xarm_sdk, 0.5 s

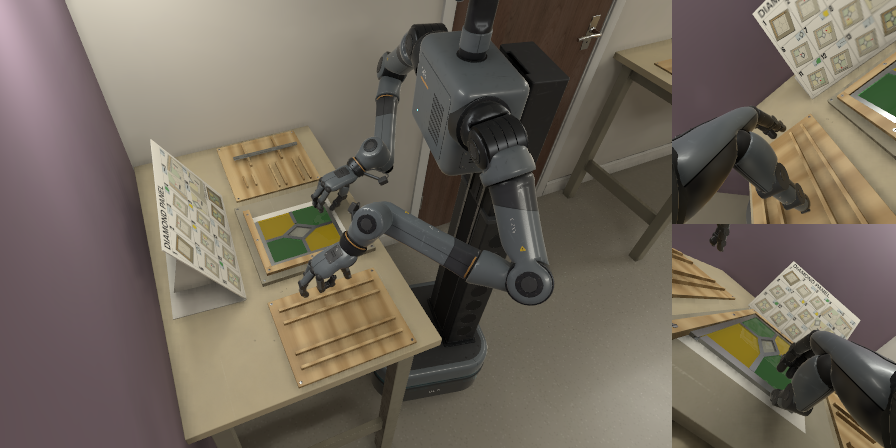R 378 -73 35, 36 10 -93, 89 25 37, 26, tips 17 25 123, 25 68 124, 6 68 124, -13 40 67. L 436 260 113, 0 0 -100, -98 -20 0, 96, tips 17 10 122, 29 -103 125, 6 -103 124, -13 -40 67. Base. Camera 539 942 1061, -12 -67 -73, -98 18 0
right.set_servo_cartesian([378.4, -73.3, 34.6, 158.2, 0.1, 105.8])
right.set_gripper_position(233)
right.move_thumb(16.6, 25.4, 123.2)
right.move_index(25.4, 67.9, 124.2)
right.move_middle(5.6, 68.5, 124.2)
right.move_ring(-13.1, 40.0, 66.7)
left.set_servo_cartesian([435.9, 259.8, 112.8, 179.9, -0.1, -78.4])
left.set_gripper_position(850)
left.move_thumb(17.3, 10.3, 122.5)
left.move_index(28.8, -103.1, 124.5)
left.move_middle(5.6, -103.3, 124.5)
left.move_ring(-13.1, -40.5, 66.7)
base.move(0.0, 0.0, 0.0)

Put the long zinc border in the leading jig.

right.set_servo_cartesian([366.3, -79.0, 65.2, 158.2, 0.1, 105.8])
right.set_gripper_position(236)
right.move_thumb(16.8, 25.5, 123.2)
right.move_index(25.5, 68.3, 125.0)
right.move_ring(-13.3, 40.0, 66.8)
left.set_gripper_position(847)
left.move_thumb(17.3, 10.0, 122.5)
left.move_index(28.4, -102.4, 124.6)
left.move_middle(5.6, -103.1, 124.5)
left.move_ring(-13.1, -40.5, 66.8)
